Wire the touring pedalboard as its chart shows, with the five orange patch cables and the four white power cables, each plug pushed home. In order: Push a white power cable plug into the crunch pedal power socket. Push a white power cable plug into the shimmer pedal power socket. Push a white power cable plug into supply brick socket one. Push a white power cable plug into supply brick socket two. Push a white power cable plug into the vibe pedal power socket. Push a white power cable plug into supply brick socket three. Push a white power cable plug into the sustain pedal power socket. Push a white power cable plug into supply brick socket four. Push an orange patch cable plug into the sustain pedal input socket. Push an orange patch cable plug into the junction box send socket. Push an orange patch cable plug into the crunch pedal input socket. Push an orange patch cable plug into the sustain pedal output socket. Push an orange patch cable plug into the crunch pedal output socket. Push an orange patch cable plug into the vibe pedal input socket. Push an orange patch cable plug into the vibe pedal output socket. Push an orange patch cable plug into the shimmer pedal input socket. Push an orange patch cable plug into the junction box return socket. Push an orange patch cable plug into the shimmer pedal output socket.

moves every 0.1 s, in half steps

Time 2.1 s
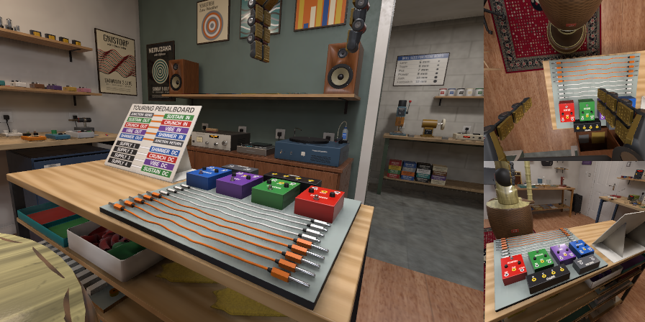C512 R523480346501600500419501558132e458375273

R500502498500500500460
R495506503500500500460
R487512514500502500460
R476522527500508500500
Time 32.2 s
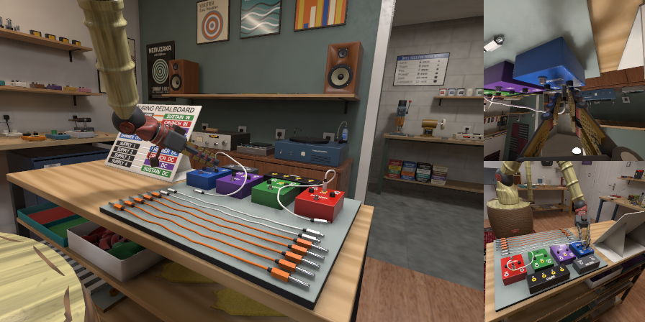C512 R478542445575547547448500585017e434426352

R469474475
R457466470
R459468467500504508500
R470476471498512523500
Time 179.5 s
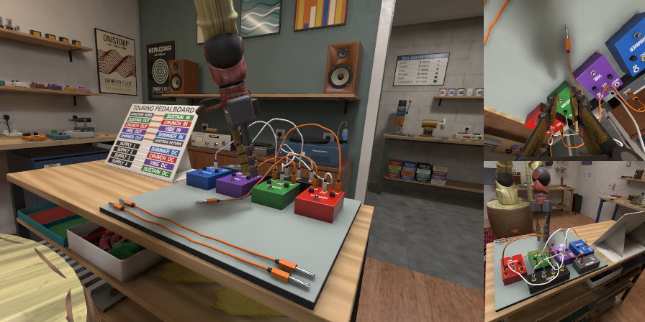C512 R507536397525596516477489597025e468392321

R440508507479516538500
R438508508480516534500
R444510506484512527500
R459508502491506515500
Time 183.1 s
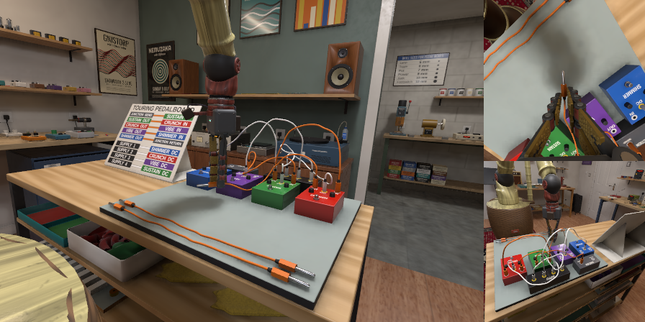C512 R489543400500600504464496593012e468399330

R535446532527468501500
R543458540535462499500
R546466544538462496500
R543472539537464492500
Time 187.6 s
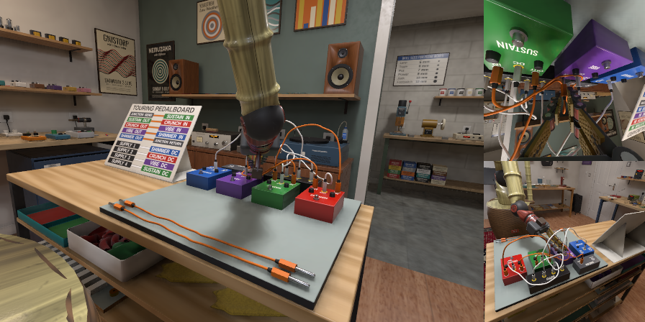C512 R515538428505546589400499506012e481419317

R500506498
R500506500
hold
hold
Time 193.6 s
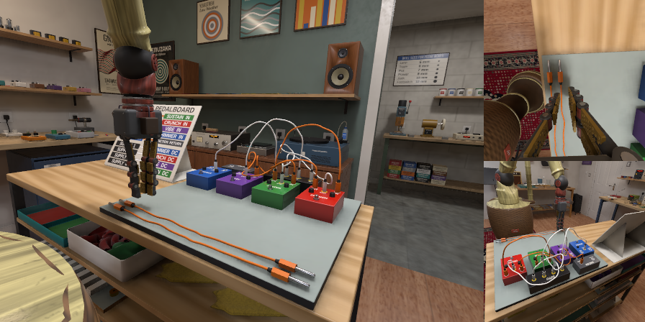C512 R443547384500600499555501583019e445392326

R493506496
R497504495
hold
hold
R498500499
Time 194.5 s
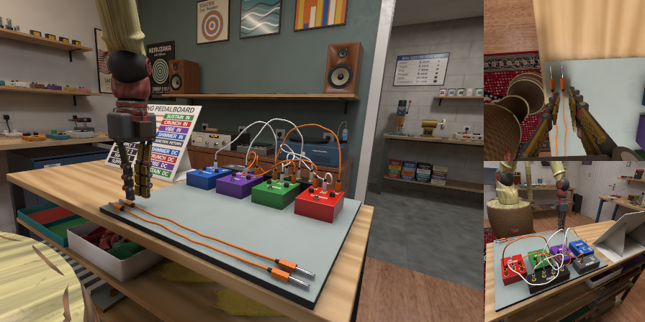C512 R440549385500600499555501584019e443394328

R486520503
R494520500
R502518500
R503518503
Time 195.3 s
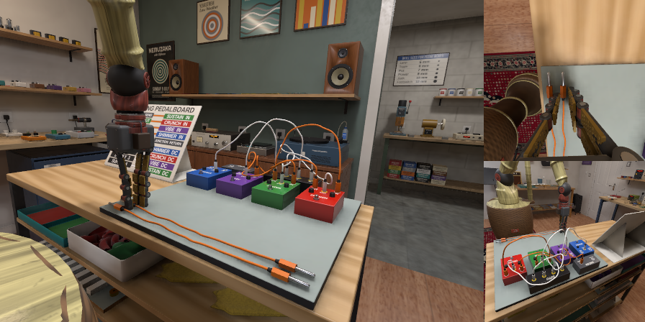C512 R438556387500600499554501584019e442398334

hold
hold
hold
hold
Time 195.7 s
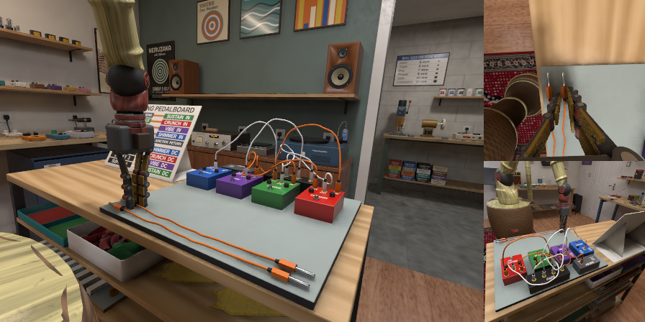C512 R438556387500600499554501584013e442398334

hold
hold
hold
hold
R501488496
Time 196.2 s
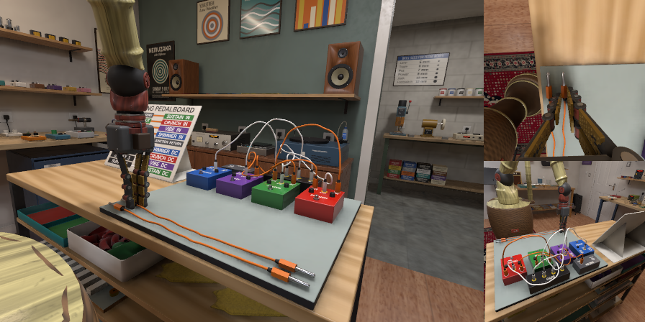C512 R438556387500600499554501584012e442398334

R501466496
R503440495
R507426494501496498500
R536424495505488486500
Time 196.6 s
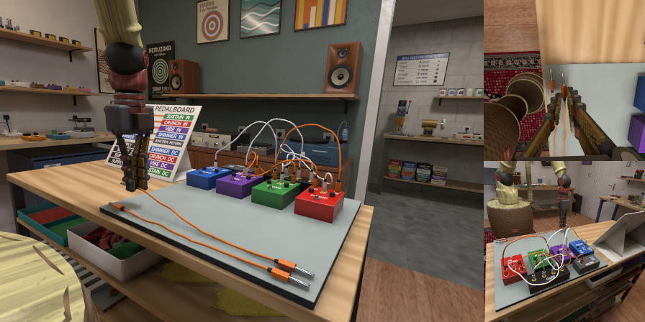C512 R439543387502600501552498586012e442391325

R570430492508478475500
R600446489510472466500
R617460489510466460500
R621472506509466456500
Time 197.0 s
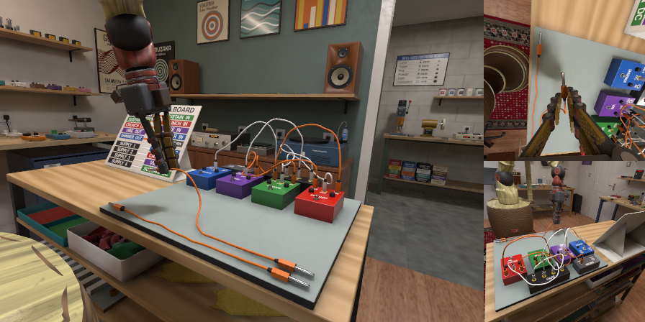C512 R458533385521597509533484593012e445384314

R614474533506466453500
R598478568504466451500
R578480596502468452500
R564482612500470451500
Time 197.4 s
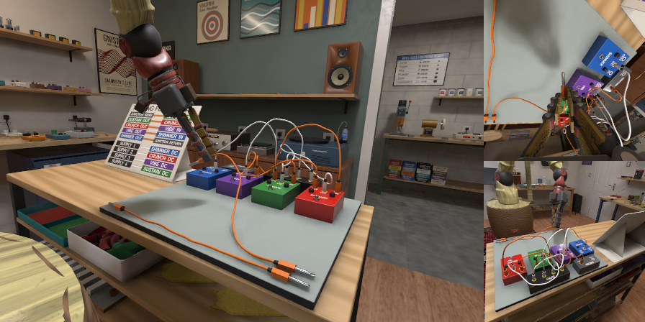C512 R481528401550584521500476597012e447387319

R553482617497470449500
R549482618495472450500
R548486614493474450500
R550494605491476451500
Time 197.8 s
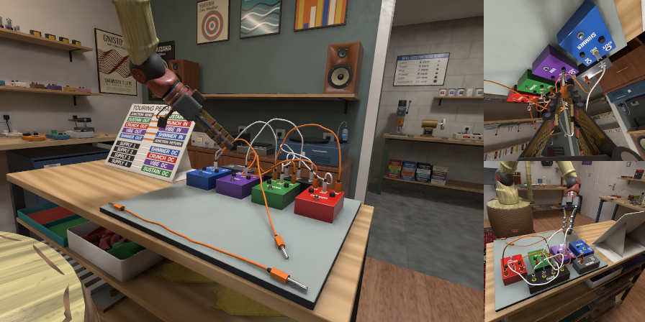C512 R491525423569567527477485596012e444400335

R554504591492480453500
R556516566494486462500
R554528540496490476500
R542534518499494488500
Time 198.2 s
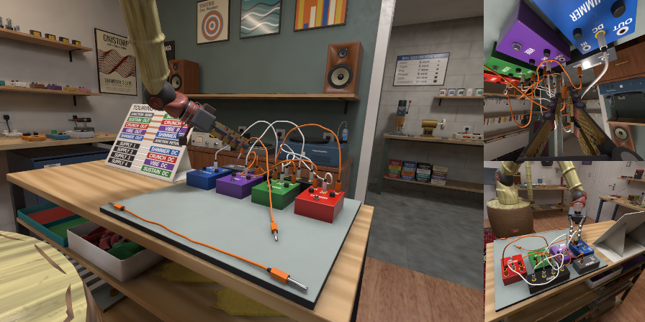C512 R502527438582549531465498594012e446414348

R526536506500496494500
R510530499
R501518498
R499510496
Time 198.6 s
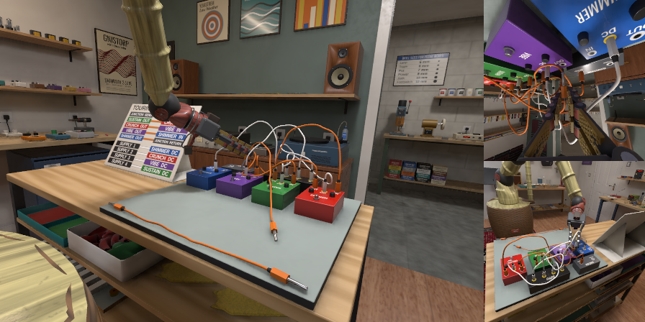C512 R506533439582546533463499593012e448419351

hold
hold
hold
hold
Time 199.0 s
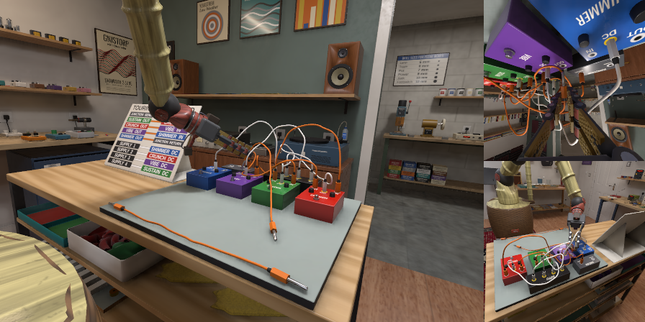C512 R506534439582546533463499593012e448419352

hold
hold
hold
hold
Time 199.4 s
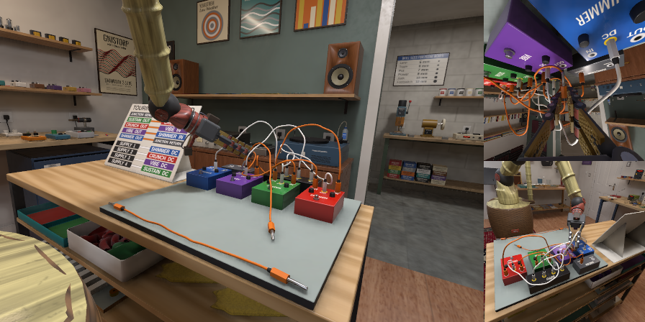C512 R506534439582546533463499593012e448419352

hold
hold
hold
R501502498
R502508500
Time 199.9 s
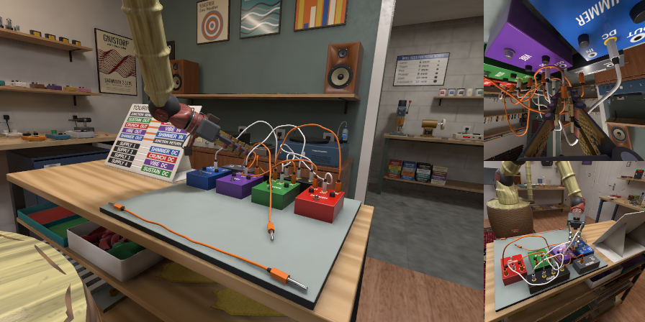C512 R506534439582546533463499593012e448419352

R502512500
R502514500
R501512498
R501512498
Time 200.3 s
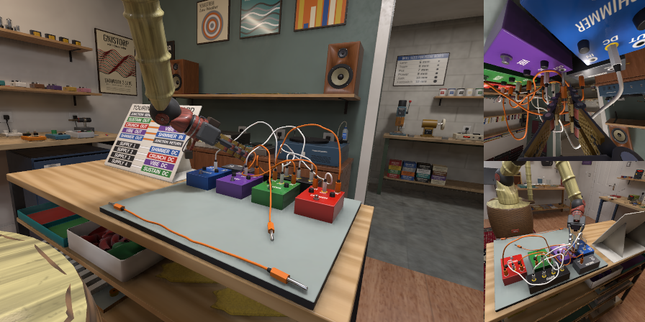C512 R506536440582546533463499593012e448421353

R500510498
R499510496
R499512496
R495510495
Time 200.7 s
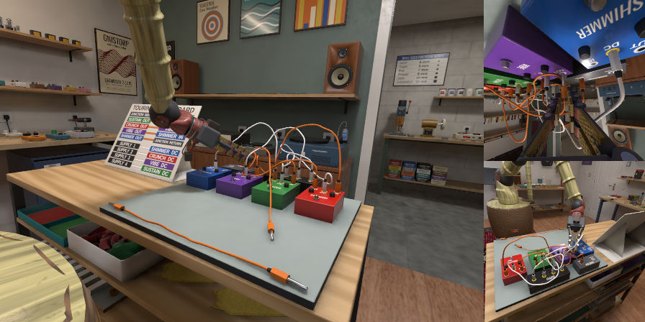C512 R506538440582546533463499593012e448422354

R490504494
R481502490
R474502488
R474504486499500502500
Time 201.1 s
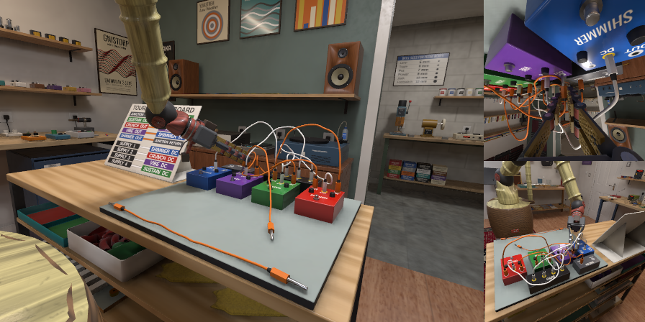C512 R503538439583545533463499593013e446422354

R480506487
R487506491
R494506493
R499506496
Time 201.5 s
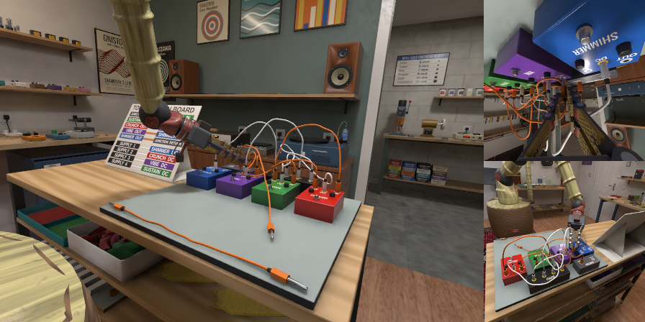C512 R500538438583546533463499593012e444422353

R503506497
hold
R503506497
hold
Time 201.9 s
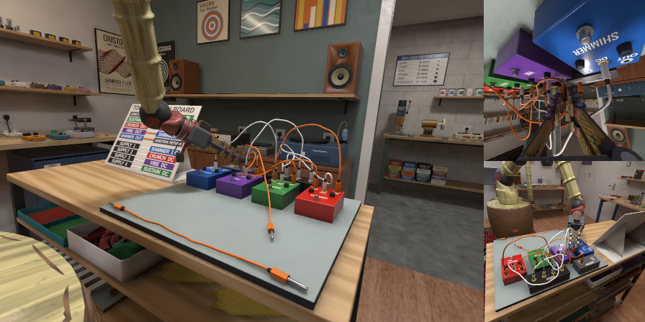C512 R500539438582546533463499593012e444422353

hold
R501504498
R501506498
R501514498
R501522496
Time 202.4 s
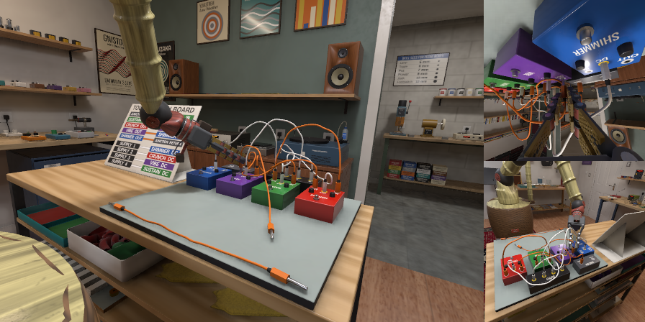C512 R500539438582546533464499593012e444422354

R501528496
R499532496
R499538496
R499540496
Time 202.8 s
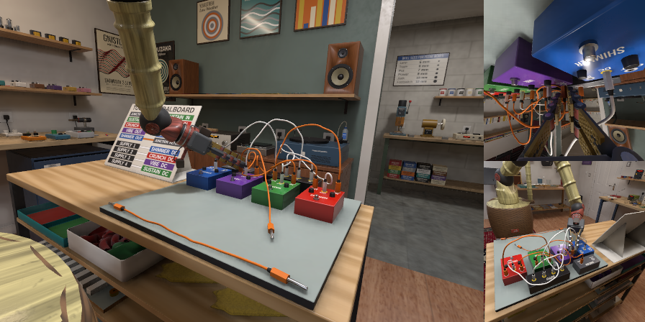C512 R500543437583545533464499593012e444426356

R497528497
hold
R499514496
R499504496
